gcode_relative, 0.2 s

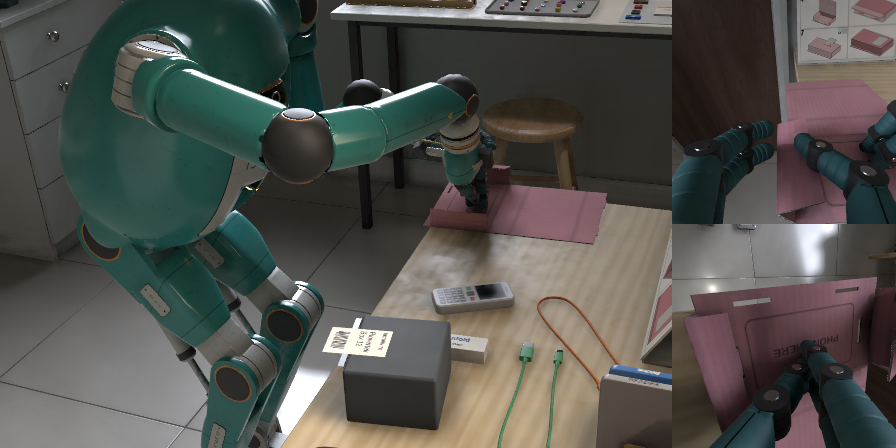R 514 3 17, 0 36 -93, 0 93 36, 0, tips 0 20 144, 12 24 158, -12 23 157. L 494 130 53, 93 5 -37, 1 -99 -10, 17, tips 0 18 145, 12 -17 147, -12 -16 146. Base. Camera 915 -1310 725, -39 79 -47, 91 41 -8

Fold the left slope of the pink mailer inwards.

T2 G91 G1 X0.1 Y-2.9 Z-5.9 A0.0 B0.0 C0.0 S17.4
